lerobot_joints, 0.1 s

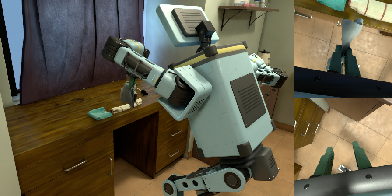R joints 141 125 -92 121 77 -98 43, 241 -633 932, 17 -20 -97, -76 -65 0, 40. L joints 147 24 -110 104 98 -83 77, 513 115 974, 21 18 -96, 5 -98 -17, 8. Torso joints 366. Base. Camera -445 991 1399, 64 -68 -36, -72 -69 4
{"right_j1.pos": 140.6, "right_j2.pos": 124.8, "right_j3.pos": -92.5, "right_j4.pos": 121.4, "right_j5.pos": 76.6, "right_j6.pos": -97.6, "right_j7.pos": 43.4, "right_grip.pos": 36, "left_j1.pos": 147.4, "left_j2.pos": 23.7, "left_j3.pos": -110.2, "left_j4.pos": 103.8, "left_j5.pos": 98.3, "left_j6.pos": -83.3, "left_j7.pos": 77.1, "left_grip.pos": 8, "t1.pos": 365.6, "forward.pos": 0.0, "left.pos": 0.0, "turn_left.pos": 0.0}

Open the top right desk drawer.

{"right_j1.pos": 140.5, "right_j2.pos": 124.3, "right_j3.pos": -92.7, "right_j4.pos": 121.3, "right_j5.pos": 76.5, "right_j6.pos": -97.6, "right_j7.pos": 43.8, "right_grip.pos": 36, "left_j1.pos": 147.1, "left_j2.pos": 23.7, "left_j3.pos": -110.3, "left_j4.pos": 103.2, "left_j5.pos": 98.3, "left_j6.pos": -83.2, "left_j7.pos": 76.6, "left_grip.pos": 6, "t1.pos": 365.6, "forward.pos": -14.8, "left.pos": -5.9, "turn_left.pos": 0.0}
